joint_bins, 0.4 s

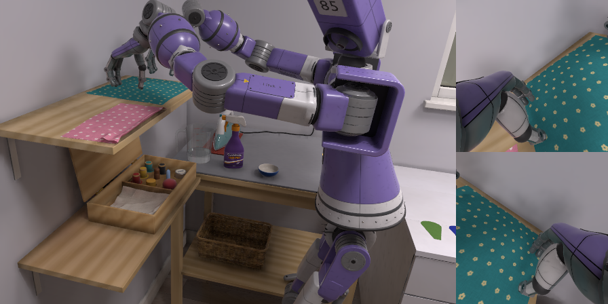R joints 100 27 -60 71 55 -91 37, 614 -158 410, 1 0 -100, 100 -5 1, 57, tips 15 11 124, 21 83 125, 4 83 125, -13 83 122. L joints 101 14 -61 62 53 -88 37, 625 55 411, 2 0 -100, -100 6 -2, 58, tips 15 -10 124, 21 -83 126, 4 -83 125, -12 -83 122. Torso joints 534. Base. Camera 98 1045 676, 20 -90 -40, -97 -24 6

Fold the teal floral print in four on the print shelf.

124 127 124 124 128 133 128 152 128 128 128 128 128 128 128 128 128 128 128 128 123 125 127 119 127 134 124 154 128 128 128 128 128 128 128 128 128 128 128 128 129 128 128 128
